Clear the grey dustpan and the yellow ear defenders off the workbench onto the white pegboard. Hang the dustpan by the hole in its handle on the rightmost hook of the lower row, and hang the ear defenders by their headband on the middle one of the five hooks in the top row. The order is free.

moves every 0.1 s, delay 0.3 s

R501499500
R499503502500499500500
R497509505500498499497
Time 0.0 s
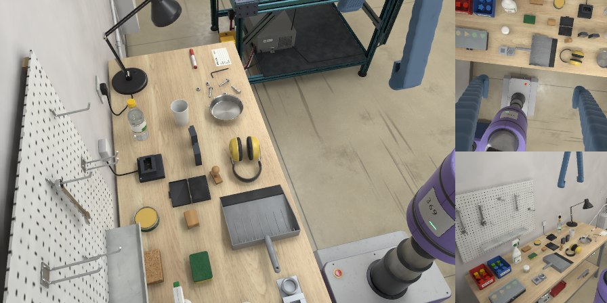C555 R565610386499600500478500597190e668538383

R493520510501495499500
R488533516502492498500
R486542519502490498500
R485545521503490498496
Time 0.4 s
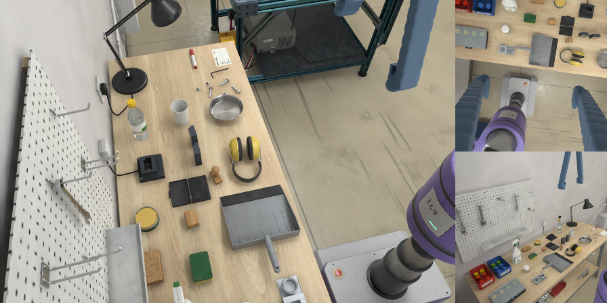C555 R564614387500600500475500597187e667538384

R485547522503489498500
R485547522503489499500
R485546522503489499500
R486546522503489499497
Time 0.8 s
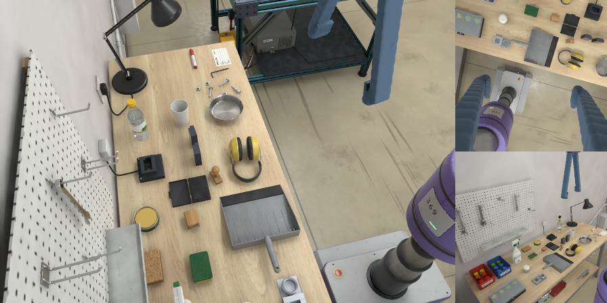C555 R556636397505600503459499591183e658540385

R486547521503489500500
R485547522503489500500
R486546523503489500500
R486546522503489500496
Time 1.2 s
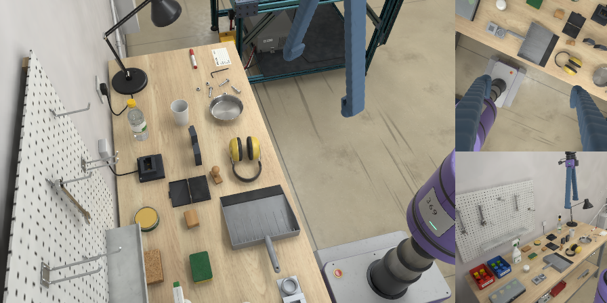C555 R550654405508599507446498584180e651542386

R486546521503488500500
R487546521502488500500
R487547522502489500500
R486546523503489500497
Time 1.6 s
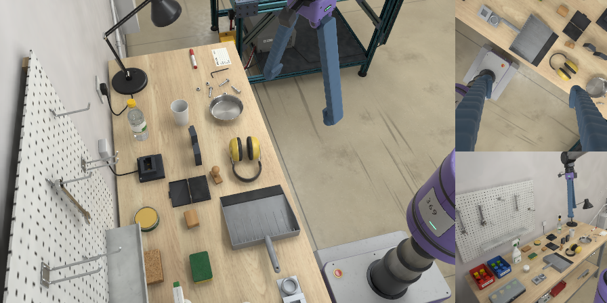C555 R543678416509599512431498572176e637546389

R486547521503488500500
R487547521502488500500
R488547522502488500500
R487546523502488501496
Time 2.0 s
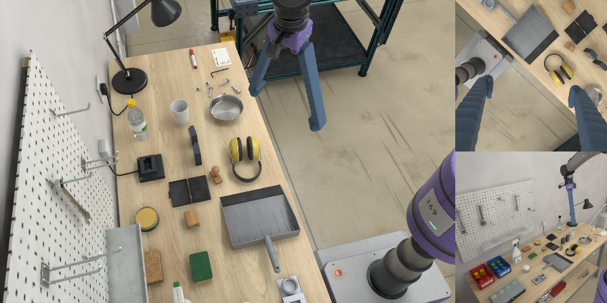C555 R536700425509598516420498559173e624552393

R487546521502488501500
R488546521502488501500
R487547522502488501500
R488547522502488501497
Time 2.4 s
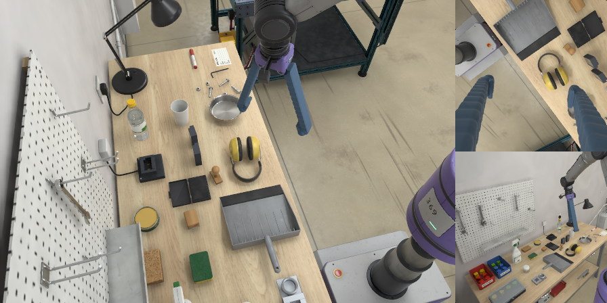C555 R531721435509598519410499544169e611559397

R488547521502488501507
R488547521502488501500
R489547521501488501500
R489547521501488501500
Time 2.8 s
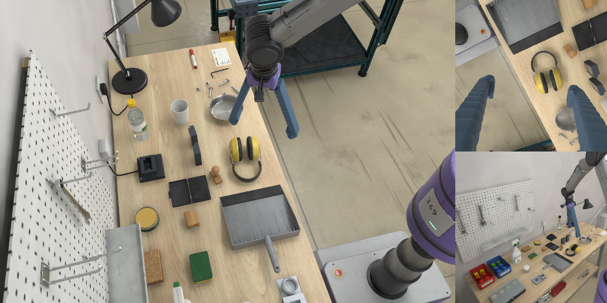C555 R525740443507597521404500530166e601566402

R490548521501487502500
R490548520501487502500
R491547520501488502500
R492546519501488501500
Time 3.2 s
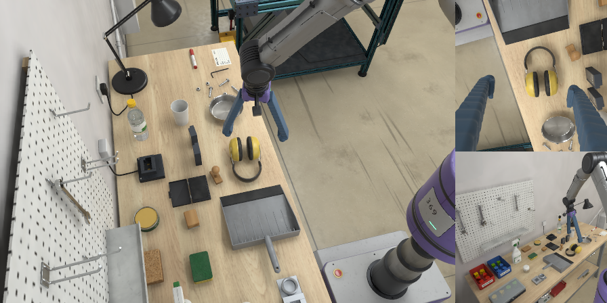C555 R520762452504597523401501512166e588578408

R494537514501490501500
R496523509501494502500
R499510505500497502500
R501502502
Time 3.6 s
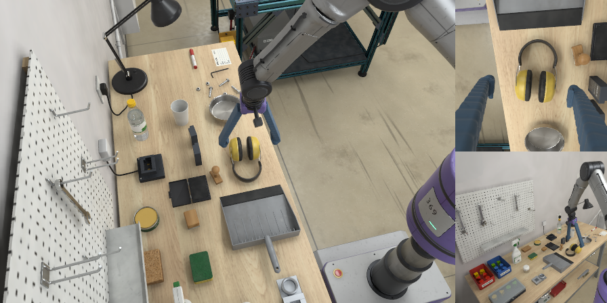C555 R516784460500597524400502494166e578592416

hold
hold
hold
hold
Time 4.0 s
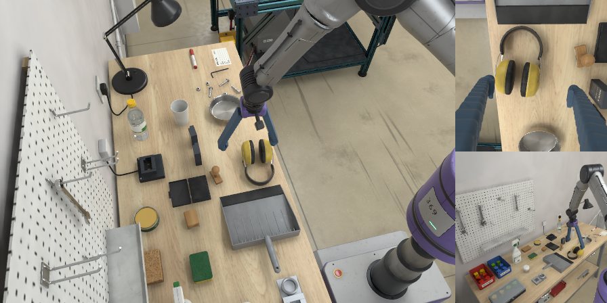C555 R515789462498597523401500490166e575596419

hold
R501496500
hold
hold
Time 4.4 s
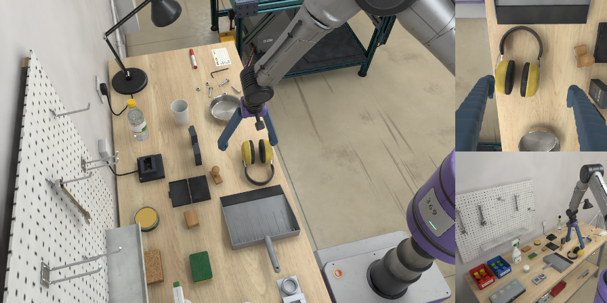C555 R515788462498597524401500490166e575596418

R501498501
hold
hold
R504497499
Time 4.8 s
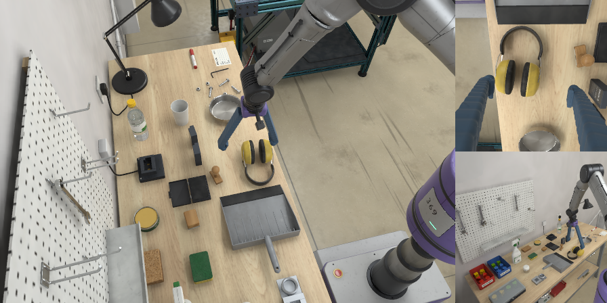C555 R516788462498597524401500490166e576596418

R509496499
R517495498
R523496498500501500500
R521506500
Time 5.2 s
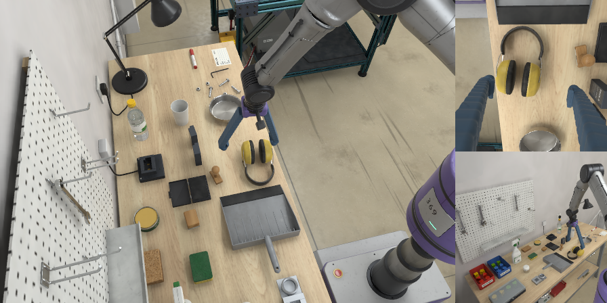C555 R516788462498597524401500490166e576595419

R516517503500501499500
R509525506500501499500
R503527507
R501525507
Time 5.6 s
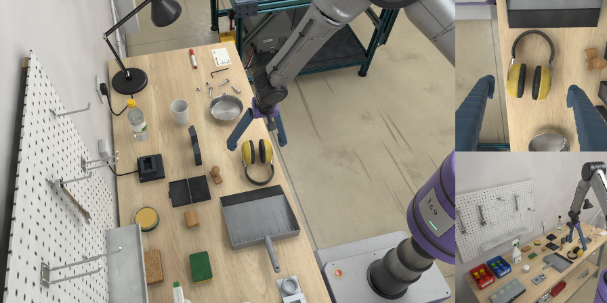C555 R525790462497597524400500491166e578592419

R500522506
R500519505
R500515504
R501510503
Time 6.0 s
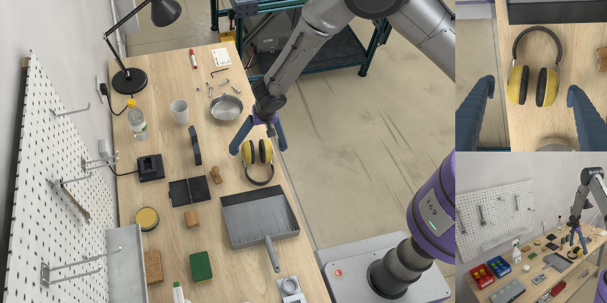C555 R526802465499597524400501492166e573601423

R500504502
R501500501
R501499501
hold
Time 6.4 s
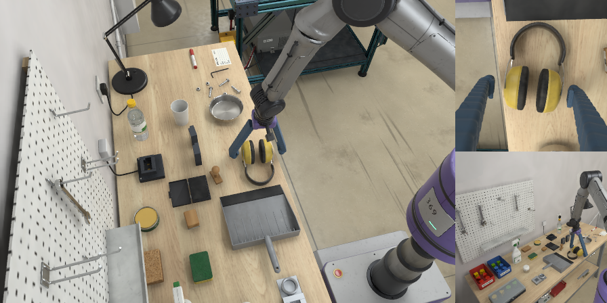C555 R526808466499597524400501492166e570607425

hold
R501498500500500500460
R501498500500500500460
R500498500500500500460
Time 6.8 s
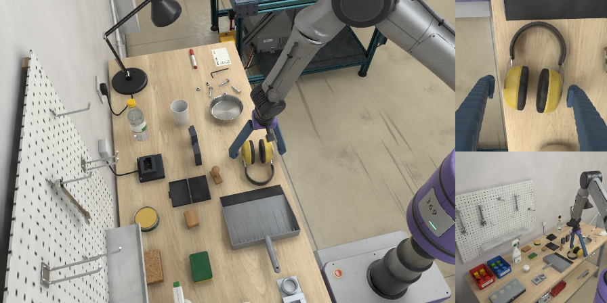C555 R526809467498597524400500492166e570608426

R500498500500500500460
R501497500500500500490
R501492500500500500490
R500485500500500500490
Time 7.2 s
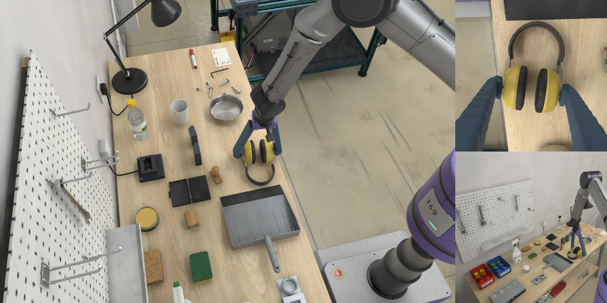C555 R526809466498597524400500492131e570608426

R499471498
R498459495
R497454491
R497456488
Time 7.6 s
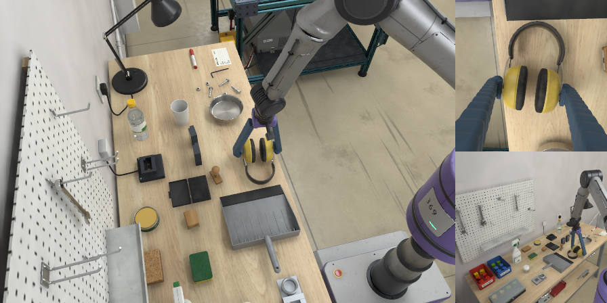C555 R526805466498597524400501492131e571606425

R496467489
R497478493
R499489497
hold
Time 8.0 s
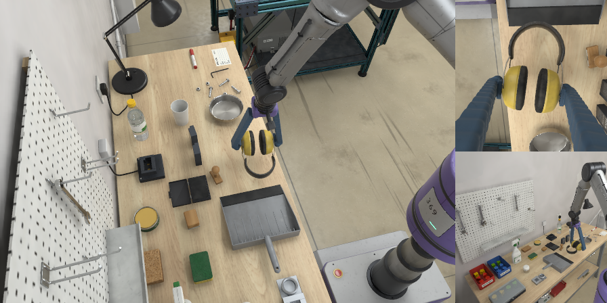C555 R524786462498597524400500491131e579591418

hold
hold
R499494496500501502500
R497488491499503504500
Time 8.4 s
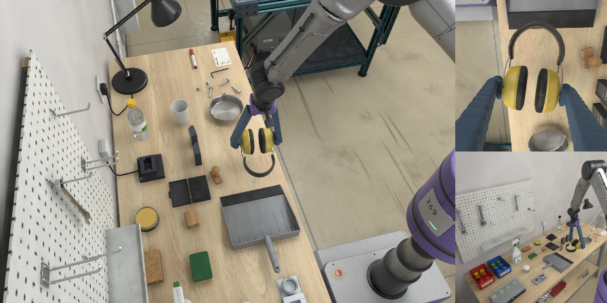C555 R523784461499597524400501492131e580590417

R494479481498505507500
R491473473496506509500
R490470466495507510500
R488470462494508510500
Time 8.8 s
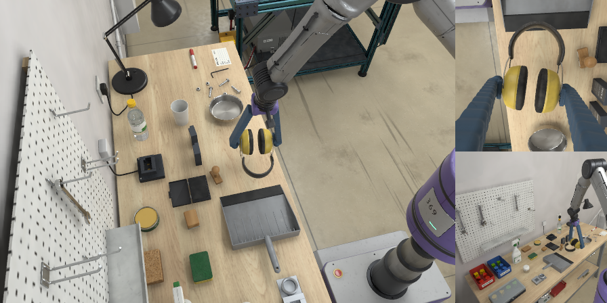C555 R522781458495597524400496495131e581588416

R487471460493508511500
R487472460493508511500
R487473460492508511500
R487475459492507510500
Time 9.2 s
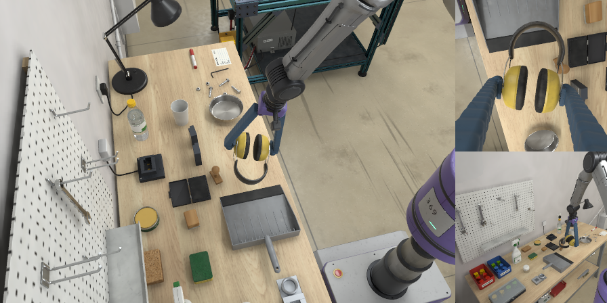C555 R516768440480596518403478508131e592574407

R487476458492507510500
R487476457492507511500
R488477457491507511500
R489479458491507510500
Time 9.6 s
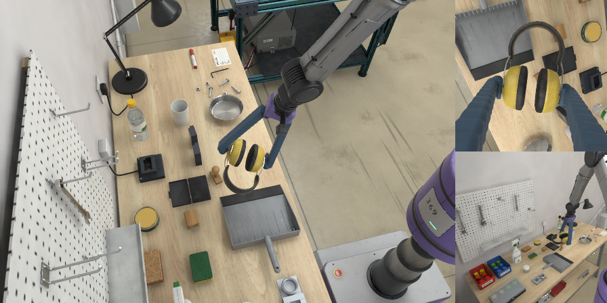C555 R510758425468594513408466520131e599568401

R488479456491507510500
R486478452490507510500
R486474451489507511500
R486473451488506511500
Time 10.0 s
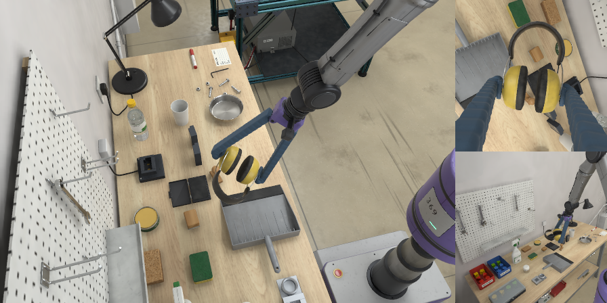C555 R504748408455589506417456535131e606562395

R485472452488505511500
R484472452487505510500
R483471453487505510500
R484470454487505510500
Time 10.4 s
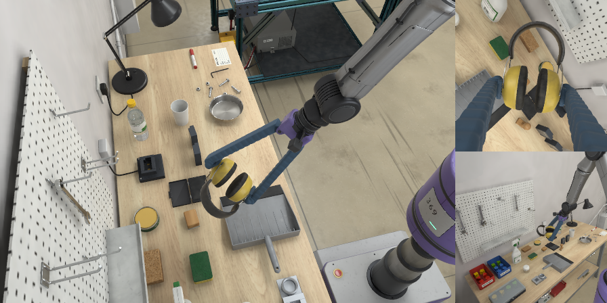C555 R496735385440580498431450552131e613557386

R484469455486505511500
R484469455486504511500
R483469455486504510500
R483468455485504510500
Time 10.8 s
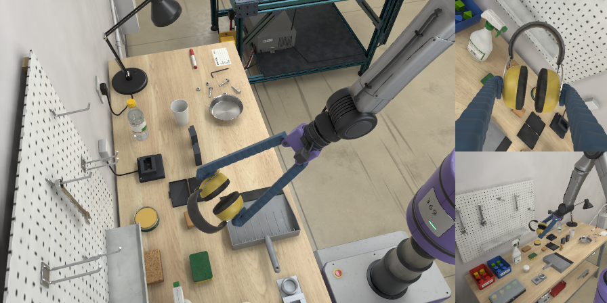C555 R489724365429569490444452567131e616555379

R484467456485504510500
R484467457485503510500
R483468457485503510500
R483468457485503511500
